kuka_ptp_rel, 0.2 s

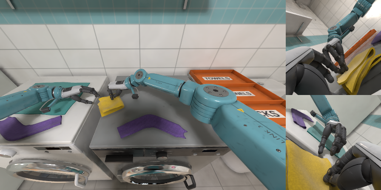R joints 98 -3 -93 47 -46 37 124, 616 175 32, 6 40 -91, 15 90 41, 0, tips 13 51 121, 21 44 123, 2 48 125. L joints 91 57 -94 62 -5 68 77, 599 278 36, 17 -65 -74, -19 72 -67, 44, tips 15 -19 124, 21 -88 125, 4 -68 125. Torso joints 184. Base. Head 0 40. Camera 208 0 395, 76 0 -65, 0 -100 0

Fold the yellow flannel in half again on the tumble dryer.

L: PTP_REL {A1 0.18, A2 0.26, A3 0.04, A4 0.14, A5 -0.10, A6 0.14, A7 0.21}
L: GRIP(43.8)
